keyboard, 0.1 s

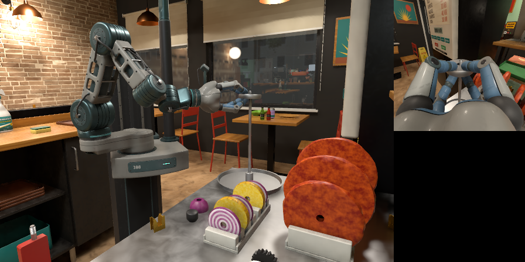R 155 55 921, 95 1 30, 21 69 -69, 20, tips 0 -19 155, 19 0 156, 0 20 156, -20 0 156. Base. Camera 382, 0 19 98, 100 3 0

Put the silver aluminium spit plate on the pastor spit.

> f20 j1 x15
